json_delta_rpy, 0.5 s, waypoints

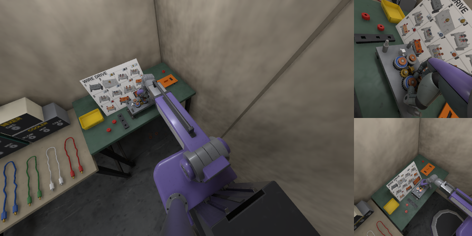R 656 88 92, -14 -12 -98, 76 62 -19, 7, tips 17 27 105, 18 66 105, 7 32 70, -8 29 65, -17 31 56. Base. Camera 15 140 826, 45 -23 -86, -46 -89 0

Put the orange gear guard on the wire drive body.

{"arm": {"position": {"x": -0.4, "y": -0.7, "z": 21.1}, "rotation": {"roll": 6.5, "pitch": -8.0, "yaw": -0.4}, "grip": 0.16, "thumb": {"thumb_x": 0.0, "thumb_y": -3.1, "thumb_z": -0.4}, "index": {"index_x": -0.7, "index_y": 5.4, "index_z": 0.7}, "middle": {"middle_x": -1.1, "middle_y": 3.7, "middle_z": 15.4}, "ring": {"ring_x": -1.0, "ring_y": 1.0, "ring_z": 9.7}, "little": {"little_x": -0.4, "little_y": 0.0, "little_z": 12.0}}, "base": {"forward": -0.1, "left": 0.0, "turn_left": 0.0}}
